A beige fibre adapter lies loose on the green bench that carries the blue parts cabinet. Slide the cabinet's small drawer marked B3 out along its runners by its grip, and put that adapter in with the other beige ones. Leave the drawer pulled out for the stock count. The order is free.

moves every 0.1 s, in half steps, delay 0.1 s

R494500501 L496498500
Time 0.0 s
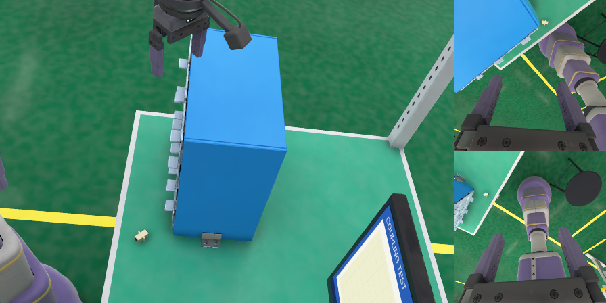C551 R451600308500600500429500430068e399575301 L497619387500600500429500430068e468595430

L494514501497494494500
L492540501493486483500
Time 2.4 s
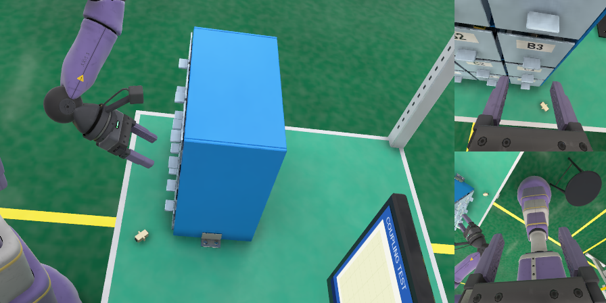C551 R451600308500600500429500430068e399575301 L489680391582557500500500400052e463615431

L514510497
L528520498500500500492
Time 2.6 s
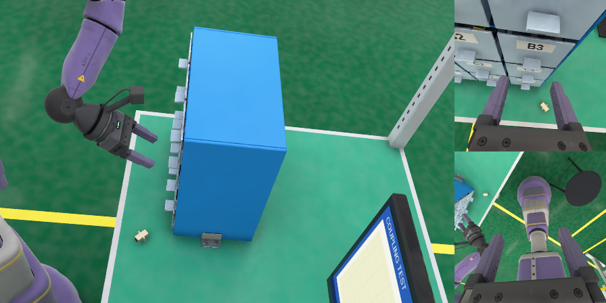C551 R451600308500600500429500430068e399575301 L491681391582557500500500400049e463616430

L534524501
L532522501
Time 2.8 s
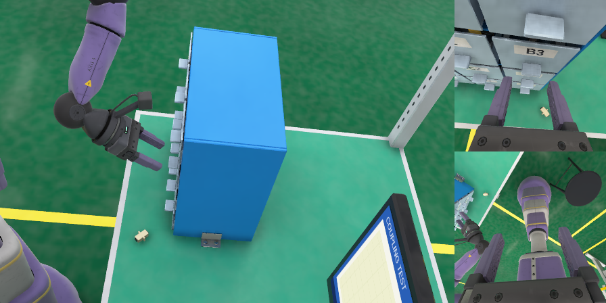C551 R451600308500600500429500430068e399575301 L494683391582557500500500400044e463616430

L524514502
L514508501
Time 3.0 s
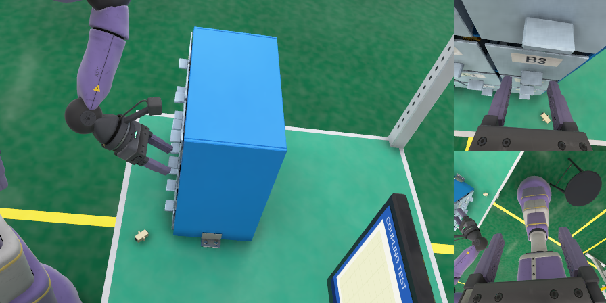C551 R451600308500600500429500430068e399575301 L498686391582557500500500400044e464617429

hold
L498500500500502500503
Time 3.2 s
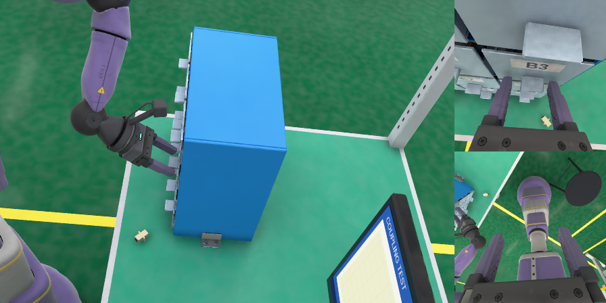C551 R451600308500600500429500430068e399575301 L499687391582557500500500400044e464618428

hold
L498498500500500500460
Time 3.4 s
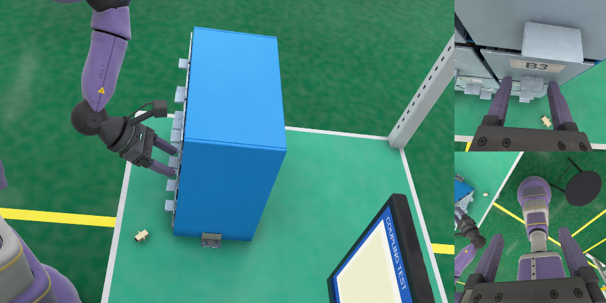C551 R451600308500600500429500430068e399575301 L500687391582557499499500400045e464618428

L498498500500500500460
L496498500500500500460
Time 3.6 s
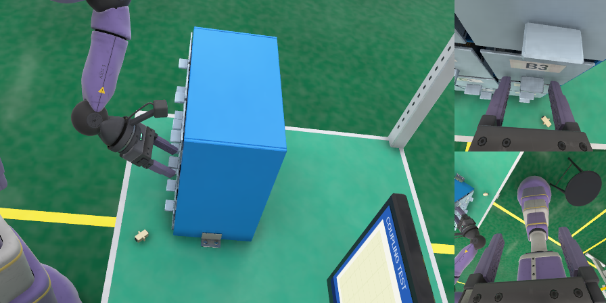C551 R451600308500600500429500430068e399575301 L500687391582557499499500400045e464618428

L496498502500500500463
Le504496496
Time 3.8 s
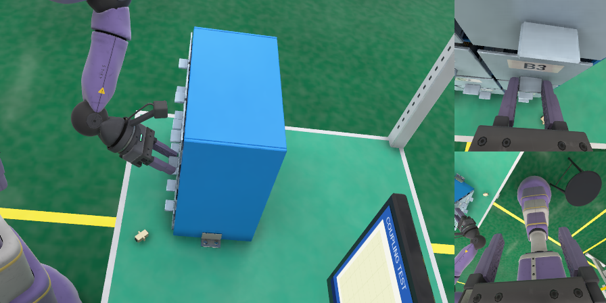C551 R451600307500600500428500430068e399575301 L500687390582558499499500400028e464618428

hold
hold
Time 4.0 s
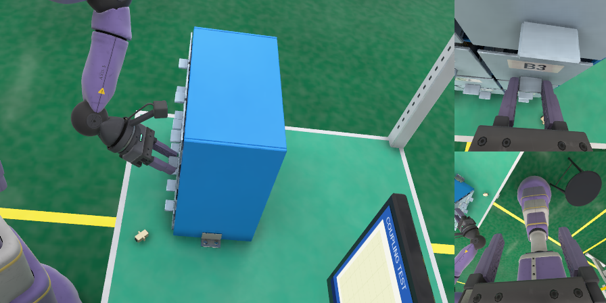C551 R451600307500600500428500430068e399575301 L500687390582558499499500400028e464617428

hold
hold
hold
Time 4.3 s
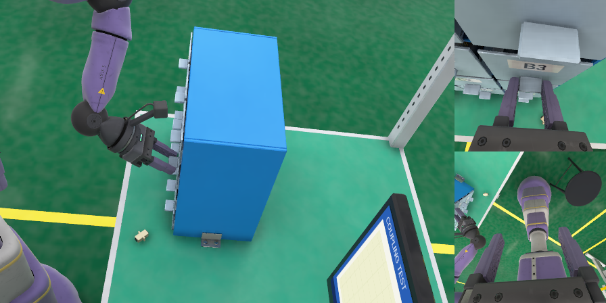C551 R451600308500600500428500430068e399575301 L500687390582558499499500400027e464617428

L480498504
L460500503
